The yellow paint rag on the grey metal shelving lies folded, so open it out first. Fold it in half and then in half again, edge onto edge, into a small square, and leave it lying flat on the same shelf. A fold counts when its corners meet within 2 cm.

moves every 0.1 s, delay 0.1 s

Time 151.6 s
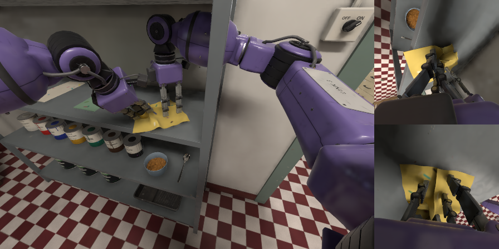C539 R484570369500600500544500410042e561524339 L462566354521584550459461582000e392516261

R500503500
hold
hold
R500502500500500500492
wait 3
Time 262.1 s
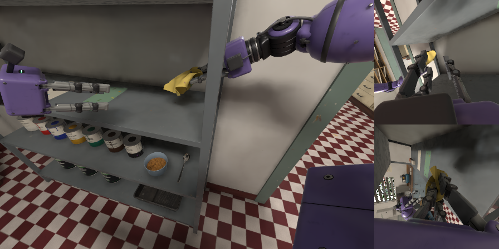C539 R509540370414545524542589485001e616497292 L439543345575533558437509577038e380563235

R499505498502495505500 L506504512477499484505
R499504498502495505500 L508504512476500485500
R499504498501496505500 L508504512476501485500
R499504497501496505500 L508504513476501485500
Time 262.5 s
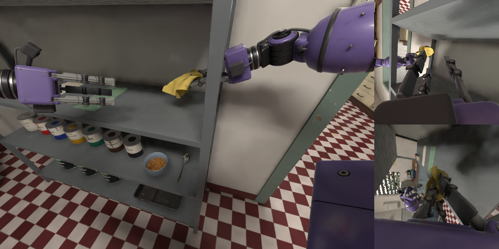C539 R509542369410539520537592489001e617501293 L442544349582533546443546568043e384561245

R499504497501495505500 L507504513476501485503
R500504498502495505500 L507504512475501485500
R500505497502496505500 L508504512475501485500
R499504497501496505500 L508504512476500485500
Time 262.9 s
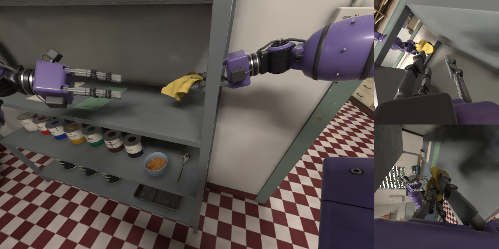C539 R509544367406531514531595494001e618503295 L445546355590528532460580545046e390558256

R499504497501496505500 L508504513476500485500
R499504498501496505500 L507504513476501485503
R500504498501496505500 L507504512477501485500
R500503498501497504500 L506503510480500488500
